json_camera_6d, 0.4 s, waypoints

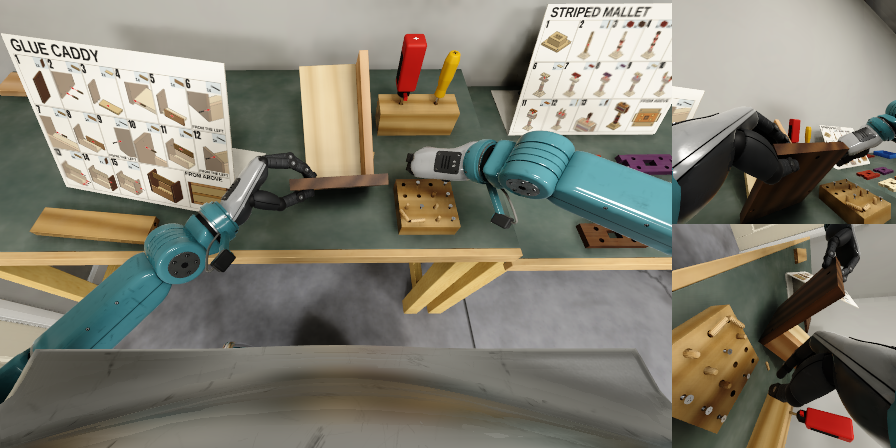R 176 -115 585, 11 -20 97, -99 -14 8, 4, tips 15 33 124, 16 60 125, 6 44 74. L -48 -67 489, 87 -3 49, -1 100 8, 11, tips 16 -34 124, 21 -60 125, 5 -60 125. Base. Head 0 62. Camera 1364, 0 -47 -88
{"right": {"position": [0.176, -0.115, 0.585], "rotation": [-0.123, 0.970, 0.212, -0.987, -0.142, 0.079], "gripper": 0.004, "thumb": [0.015, 0.033, 0.124], "index": [0.016, 0.060, 0.125], "middle": [0.006, 0.044, 0.074]}, "left": {"position": [-0.048, -0.067, 0.489], "rotation": [0.487, 0.074, -0.870, -0.011, 0.997, 0.078], "gripper": 0.011, "thumb": [0.016, -0.034, 0.124], "index": [0.021, -0.060, 0.125], "middle": [0.005, -0.060, 0.125]}, "base": [0.000, 0.000, 0.000], "head": [-0.001, 1.081]}

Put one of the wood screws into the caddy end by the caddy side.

{"right": {"position": [0.176, -0.115, 0.585], "rotation": [-0.123, 0.970, 0.212, -0.987, -0.142, 0.079], "gripper": 0.004, "thumb": [0.015, 0.033, 0.124], "index": [0.016, 0.061, 0.125], "middle": [0.006, 0.043, 0.074]}, "left": {"position": [-0.053, -0.126, 0.497], "rotation": [0.470, -0.210, -0.858, -0.002, 0.971, -0.239], "gripper": 0.000, "thumb": [0.022, -0.076, 0.099], "index": [0.019, -0.029, 0.108], "middle": [0.005, -0.045, 0.117]}, "base": [0.000, 0.000, 0.000], "head": [-0.002, 1.080]}
